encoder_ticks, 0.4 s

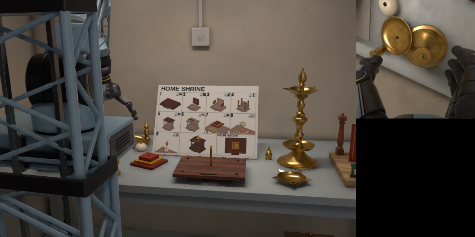R joints -12 50 13 89 -31 47 -70, 780 218 108, 8 -20 -98, -39 90 -21, 144, tips 0 -84 175, 30 82 178, 0 83 178, -30 83 178. Torso joints 555. Camera -702 -481 521, 93 26 -25, 26 -96 -2
1906,2615,2198,3055,1691,2578,1253,144,0,-84,175,30,82,178,0,83,178,-30,83,178,555

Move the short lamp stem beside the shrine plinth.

1948,2590,2219,3050,1782,2601,1307,144,0,-84,175,30,83,178,0,83,178,-30,83,178,555
